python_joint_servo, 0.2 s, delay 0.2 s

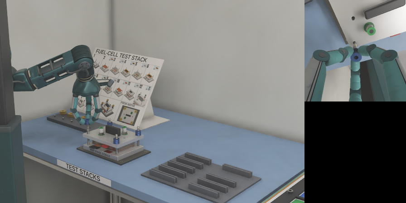R joints 86 -2 115 42 -105 108, 169 -278 109, 0 0 -100, -100 0 0, 13, tips 0 -13 152, 13 7 151, -15 9 152. Torso joints 833. Base. Camera -1459 -525 641, 96 1 -27, 2 -100 0
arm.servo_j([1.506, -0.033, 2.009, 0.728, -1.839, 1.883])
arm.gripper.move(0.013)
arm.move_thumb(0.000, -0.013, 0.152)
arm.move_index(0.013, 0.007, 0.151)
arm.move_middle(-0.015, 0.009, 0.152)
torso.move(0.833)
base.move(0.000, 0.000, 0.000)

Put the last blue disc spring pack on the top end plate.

arm.servo_j([1.478, -0.020, 1.981, 0.706, -1.829, 1.901])
arm.gripper.move(0.000)
arm.move_thumb(0.000, 0.000, 0.145)
arm.move_index(-0.004, 0.000, 0.141)
arm.move_middle(0.004, -0.002, 0.140)
